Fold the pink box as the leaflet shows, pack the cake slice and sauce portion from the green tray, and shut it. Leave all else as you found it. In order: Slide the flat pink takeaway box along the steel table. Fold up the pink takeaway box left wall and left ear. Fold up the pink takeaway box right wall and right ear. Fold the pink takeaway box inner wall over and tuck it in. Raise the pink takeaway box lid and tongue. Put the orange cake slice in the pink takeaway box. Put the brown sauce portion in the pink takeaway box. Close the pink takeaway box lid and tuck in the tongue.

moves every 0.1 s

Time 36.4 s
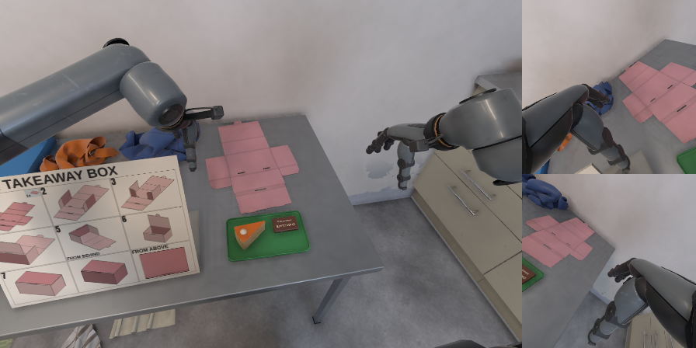C547 R571605349499600499479501598096t517487622i529606624m506607625r482607621e595499259 L458601362500600501522501403096t517513622i529394623m506393625r482393621e394557279

hold
B498500497
B492500488
B484500475
R502499497 L502498497 B475501462
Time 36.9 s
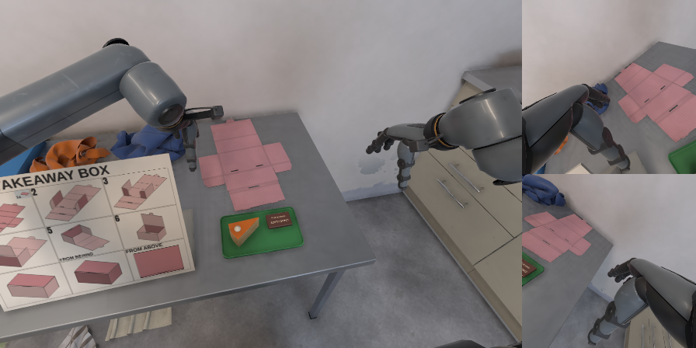C547 R572605349499600499479501598096t517487622i529606623m506607625r482607621e594499260 L459602361500600501522500403096t517513622i529394623m506393625r482393621e393557277

B468501451
R503499496 L504497497 B462502442
B456503435
R500499499 B452503428
B449504425
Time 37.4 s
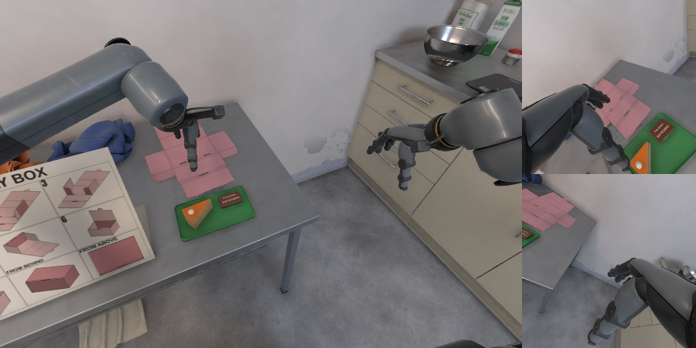C547 R572605349499600499479501598096t517487622i529606623m506607625r482607621e593499263 L459602361500600501522501403096t517513622i529394623m506393625r482393621e392557278

L500499498 B447504422
R500499498 B447504421
B448504425
B450504427
B453503433
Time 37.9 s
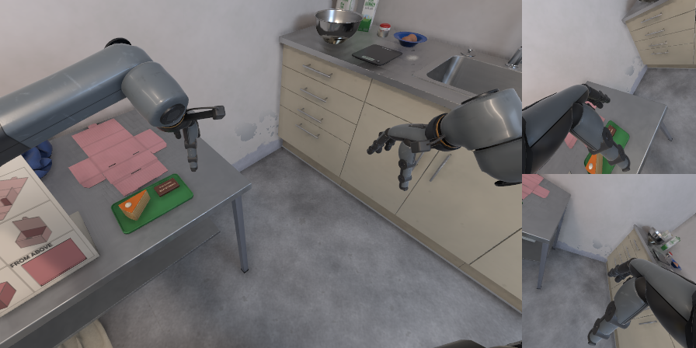C547 R572605349499600499479501598096t517487622i529606623m506607625r482607621e593499264 L459601362500600501522501403096t517513622i529394623m506393625r482393621e392557279

B458503440
B464502449
R498500502 L498501501 B471502458
B479501470
L497502502 B487501481
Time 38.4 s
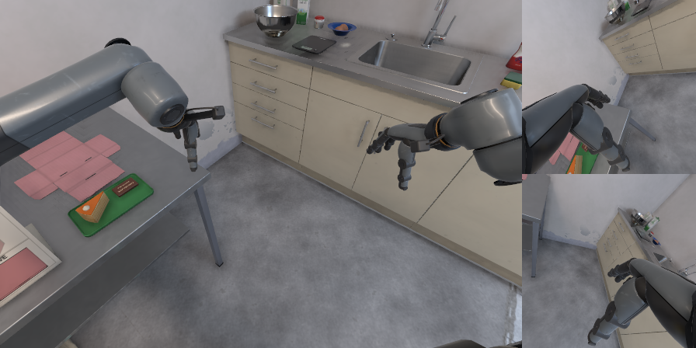C547 R572604349499600499479500598096t517487622i529606623m506607625r482607621e594499261 L459601362500600501522501403096t517513622i529394623m506393625r482393621e393557280

hold
R497501503 L497501502 B504501496
B514501494
B524500487
B533500481
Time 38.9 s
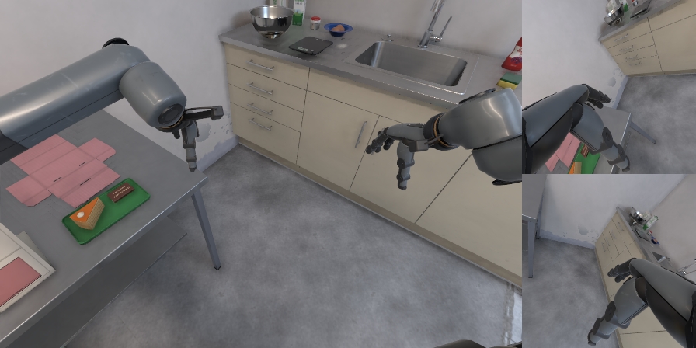C547 R571604350499600499479500598096t517487622i529606623m506607625r482607621e595499259 L458601362500600501522501403096t517513622i529394623m506393625r482393621e394557277

B542499476
R502501501 B550499475
L501501502 B556499474
B562498473
B566498470
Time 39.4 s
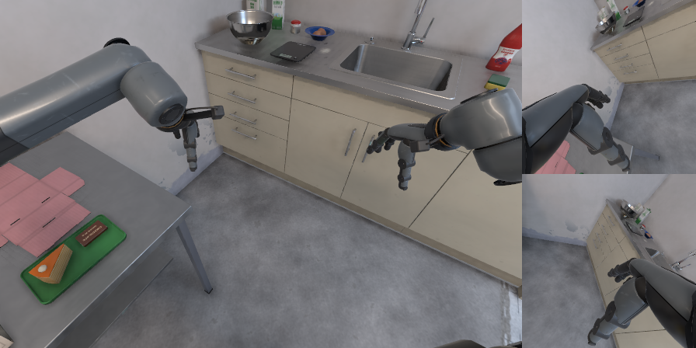C547 R572604349499600499479501598096t517487622i529606623m506607625r482607621e595499257 L459601362500600501522501403096t517513622i529394623m506393625r482393621e394557274

B568498470
B569498471
B569497470
B567497471
B563498475
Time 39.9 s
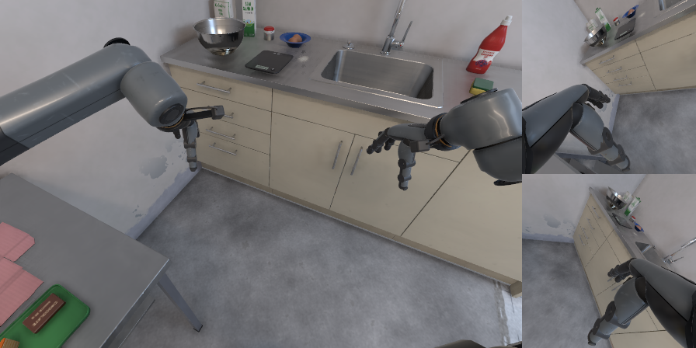C547 R572605349499600499479501598096t517487622i529606623m506607625r482607621e595499256 L459601362500600501522501403096t517513622i529394623m506393625r482393621e394557274

B558498479
B552498480
R500499498 B545499482
R500499499 L500499498 B537499487
B528499491
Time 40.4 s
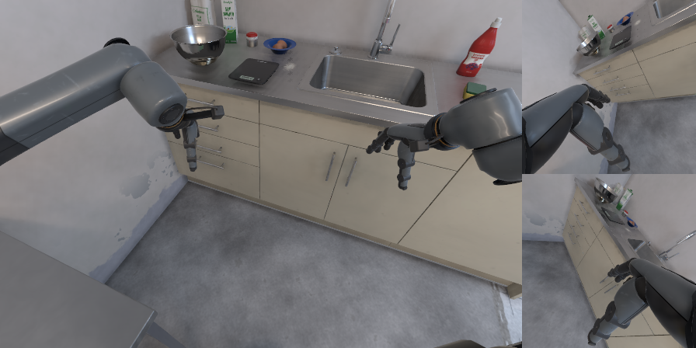C547 R571605349499600499479501598096t517487622i529606623m506607625r482607621e595499257 L459602361500600501522501403096t517513622i529394623m506393625r482393621e394557276

B518499493
R500499497 L500498497
B501499505
B498499514
B498499525
